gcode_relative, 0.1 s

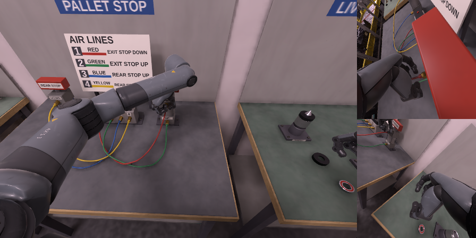R 432 -346 270, 0 1 -100, 90 44 1, 15, tips 17 24 108, 26 68 109, 6 44 75, -13 40 67. L 646 204 144, 13 -25 -96, 45 -85 28, 11, tips 17 -27 107, 26 -66 109, 6 -44 75, -13 -40 67. Base. Head 14 44. Camera 130 20 618, 70 17 -69, 24 -97 0

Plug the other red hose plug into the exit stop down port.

T1 G91 G1 X0.0 Y0.0 Z0.0 A0.0 B0.0 C0.0 S15.2
T2 G91 G1 X-4.5 Y-0.5 Z4.0 A0.0 B0.0 C-1.7 S11.9
